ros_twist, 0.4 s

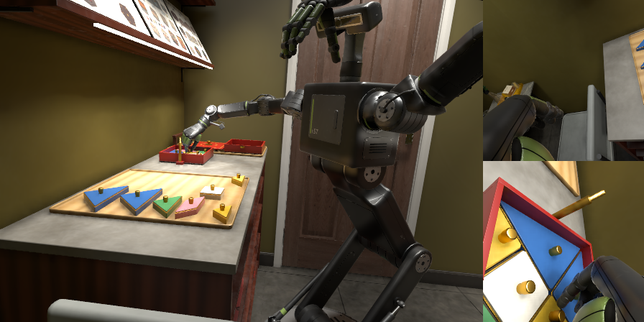R 364 -727 905, 19 -29 -94, 87 49 3, 8, tips 15 31 124, 16 63 126, 6 43 73, -10 40 65, -21 39 59. L 342 253 1276, 0 0 -100, -100 0 0, 96, tips 15 12 123, 21 -106 124, 4 -106 125, -13 -107 122, -28 -104 102. Base. Camera 705 789 1196, -38 -90 -22, -93 38 4

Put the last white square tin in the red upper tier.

right_twist: {linear: {x: 0.003, y: 0.002, z: 0.017}, angular: {x: -0.01, y: 0.03, z: 0.00}}
right_gripper: {position: 0.011}
right_thumb: {thumb_x: 0.000, thumb_y: -0.011, thumb_z: 0.000}
right_index: {index_x: 0.000, index_y: 0.011, index_z: 0.000}
right_middle: {middle_x: 0.000, middle_y: 0.000, middle_z: 0.000}
right_ring: {ring_x: 0.000, ring_y: 0.000, ring_z: 0.000}
right_little: {little_x: 0.000, little_y: 0.000, little_z: 0.000}
left_twist: {linear: {x: 0.000, y: 0.000, z: 0.000}, angular: {x: 0.00, y: 0.00, z: 0.00}}
left_gripper: {position: 0.096}
left_thumb: {thumb_x: 0.000, thumb_y: 0.000, thumb_z: 0.000}
left_index: {index_x: 0.000, index_y: 0.000, index_z: 0.000}
left_middle: {middle_x: 0.000, middle_y: 0.000, middle_z: 0.000}
left_ring: {ring_x: 0.000, ring_y: 0.000, ring_z: 0.000}
left_little: {little_x: 0.000, little_y: 0.000, little_z: 0.000}
cmd_vel: {linear: {x: 0.000, y: 0.000}, angular: {z: 0.000}}
